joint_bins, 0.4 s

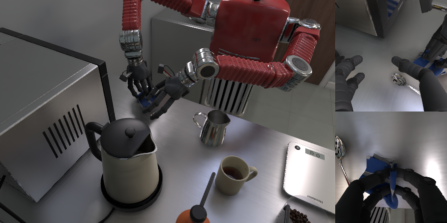R joints -48 139 40 89 -52 63 -57, 576 -286 23, 2 17 -99, -11 -98 -17, 0, tips 19 -5 145, 18 11 145, -18 9 145, -18 -6 145. L joints 92 1 -73 60 -96 59 -103, 668 -187 94, 28 -64 -72, -93 -37 -4, 52, tips 18 8 146, 18 -60 147, -18 -60 147, -18 62 147. Torso joints 352. Camera 1174 105 609, -66 -30 -69, -45 89 4

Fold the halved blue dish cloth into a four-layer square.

113 98 146 122 155 122 92 0 128 128 128 128 128 128 128 128 128 128 128 128 128 128 128 128 128 128 128 105 128 128 128 128 128 128 128 128 128 128 128 128 128
